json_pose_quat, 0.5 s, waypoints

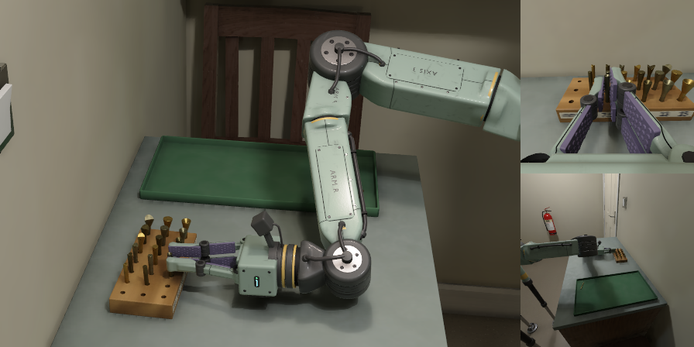R 797 228 55, 100 -7 -7, -7 -100 -1, 6. Base. Camera 635 1270 790, 4 -87 -49, -100 -7 4
{"arm": {"position": [0.797, 0.228, 0.055], "rotation": [0.019, 0.732, -0.028, 0.681], "gripper": 0.006}, "base": [0.000, 0.000, 0.000]}

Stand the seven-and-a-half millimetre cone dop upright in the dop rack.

{"arm": {"gripper": 0.022}}
